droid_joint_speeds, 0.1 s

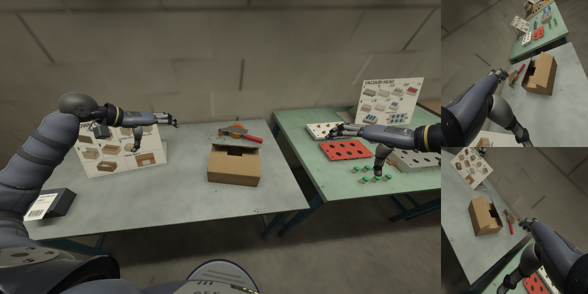R joints 87 87 -80 113 110 -52 -24, 481 -330 1162, 12 12 -99, 70 69 17, 96, tips 15 -31 112, 21 124 113, 4 124 113, -12 125 109, -29 120 89. L joints 20 62 -2 117 87 -74 -16, 480 300 1134, 12 -12 -99, -70 70 -17, 96, tips 17 37 108, 21 -129 107, 4 -130 108, -12 -129 106, -31 -124 85. Torso joints 801. Base. Head 9 47. Camera 129 13 1512, 67 11 -73, 16 -99 0

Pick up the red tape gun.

[0.00, 0.00, 0.00, 0.00, 0.00, 0.00, 0.00, 0.00, 0.000, 0.000, 0.000, 0.000, 0.000, 0.000, 0.000, 0.000, 0.000, 0.000, 0.000, 0.000, 0.000, 0.000, 0.000, 0.00, 0.00, 0.00, 0.00, 0.00, 0.00, 0.00, 0.00, 0.000, 0.000, 0.000, 0.000, 0.000, 0.000, 0.000, 0.000, 0.000, 0.000, 0.000, 0.000, 0.000, 0.000, 0.000, 0.000, 0.000, 0.000, 0.00, 0.00, 0.00]
